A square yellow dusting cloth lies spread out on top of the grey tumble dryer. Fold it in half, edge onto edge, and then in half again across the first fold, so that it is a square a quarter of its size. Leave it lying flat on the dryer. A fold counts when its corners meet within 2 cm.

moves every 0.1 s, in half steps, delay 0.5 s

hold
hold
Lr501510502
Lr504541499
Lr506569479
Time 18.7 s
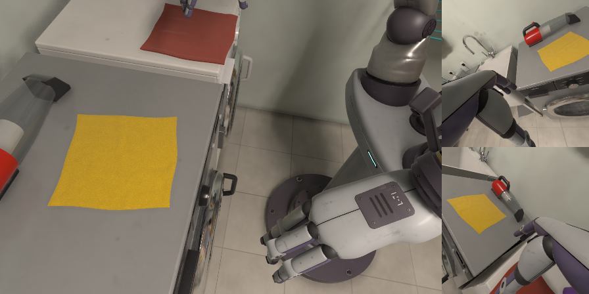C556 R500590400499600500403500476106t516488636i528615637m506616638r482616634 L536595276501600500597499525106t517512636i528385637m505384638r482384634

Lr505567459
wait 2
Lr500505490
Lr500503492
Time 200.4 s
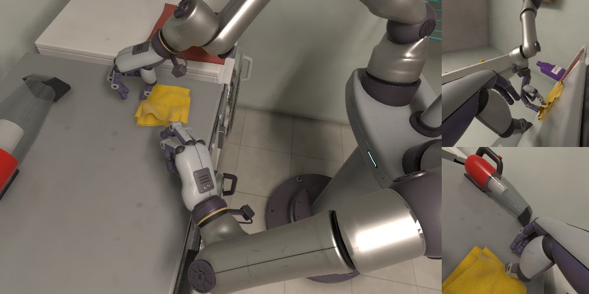C556 R452636376482598500402482499029t516529637i525574638m505574638r489531588 L480627330438544564501583444041t517477637i525420638m505420638r489469588

R550464486500504488500
R554474485500504488500
R556486487502504488500
R550494490502504490500
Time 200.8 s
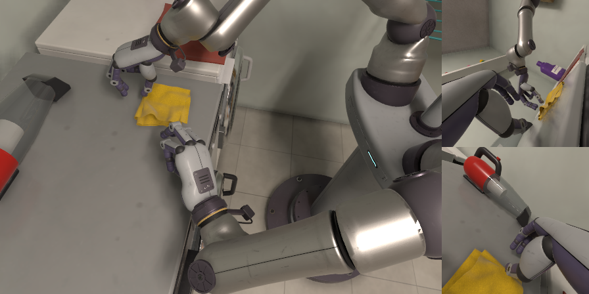C556 R453632376486599500401486501030t516528637i525574638m505575638r489531588 L480627330438544564501583444041t517477637i525420638m506420638r489469588

R540500492500502490500
R528504494500502492500
R516504496500502494500
hold
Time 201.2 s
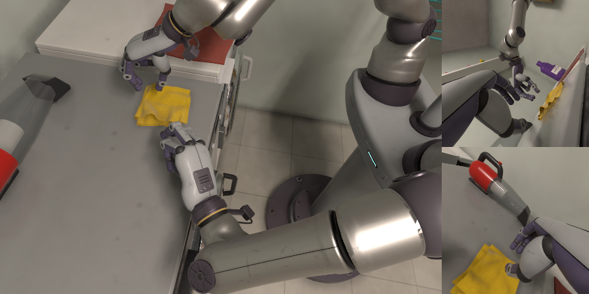C556 R466625373494600500400494504030t516528637i525574638m506575638r489531588 L480627330438544565501583444041t517477637i525420638m505420638r489469588

hold
hold
R498502526498504488500t501495500i501506500m500505500
R498506550498508476500t501489500i501511500m500511500
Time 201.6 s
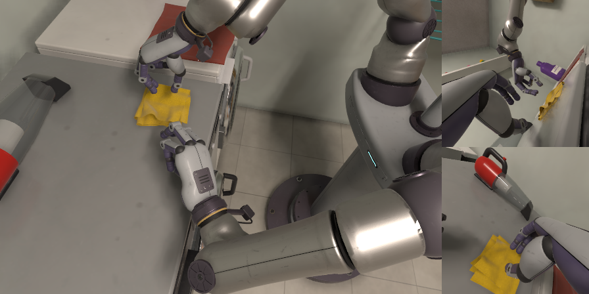C556 R472625371500600500400500506030t516528637i525574638m506575638r489531588 L480627330438544565501583444041t517477637i525420638m506420638r489469588

R500520552498510470500t500488500i501512500m500512500
R502532538498508472500
R500540524498504482500m500503500
R500540508
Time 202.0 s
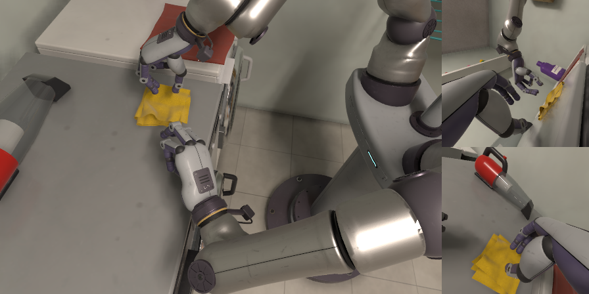C556 R473625372501600500400501506031t516528637i525575638m506575638r489531588 L480627330438544564501583444041t517477637i525420638m505420638r489469588

R500534500500500498500
R500526500
R500516500
R500510500
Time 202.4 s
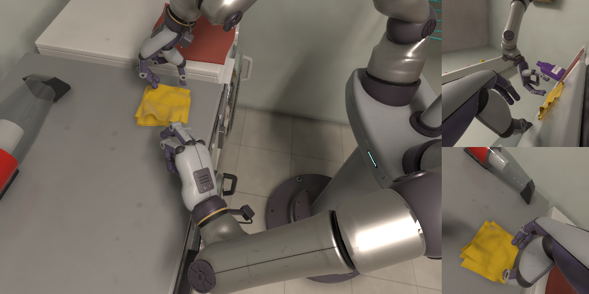C556 R473631382522598497403522512056t516516637i526587638m505588638r489531588 L480627330438544564501583444041t517477637i525420638m505420638r489469588

R500506500
R500502500
R500488500
R500474498500500500500
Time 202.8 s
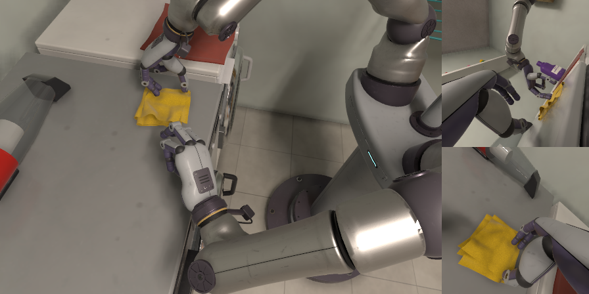C556 R473637382523597497403523512056t516515637i526588638m506588638r489531588 L480627330438544564501583444041t517477637i525420638m505420638r489469588

R500462488500498506500
R498460478502496510500
R496468472502496510500
R496480472502496510500
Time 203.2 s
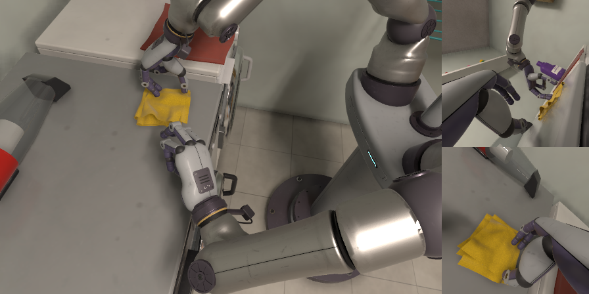C556 R473636382522597497403523512056t516515637i526587638m505587638r489531588 L480627330438544564501583444041t517477637i525420638m505420638r489469588

R498490482
hold
hold
hold
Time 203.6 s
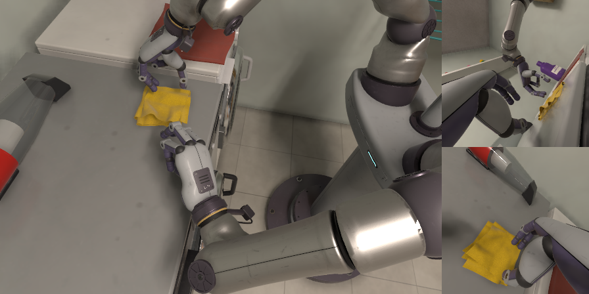C556 R472629378517599499402517510056t516515637i526588638m505588638r489531588 L480627330438544564501583444041t517477637i525420638m505420638r489469588

R502500504504498512500t500507500i499495500m500494500
R506498508508496522500t500512500i499489500m500489500
R512498512510494528500t500512500i499488500m500488500
R516502512512494530500t500511500i499488500m500488500
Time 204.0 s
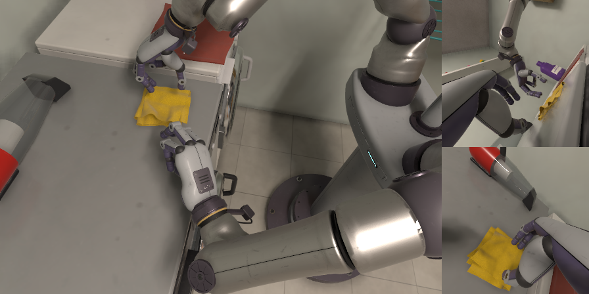C556 R472628376514599499401514509056t516515637i526588638m505588638r489531588 L480627330438544564501583444041t517477637i525420638m505420638r489469588

R518504512512494532500t501503499i500498499m500498499
R516504512510494532500t501515496i499492498m500492497r500499497
R514504514510492532500t500502500i500497500m500497500r500500501
R514506512512492534500i500498501m500498501r500500501
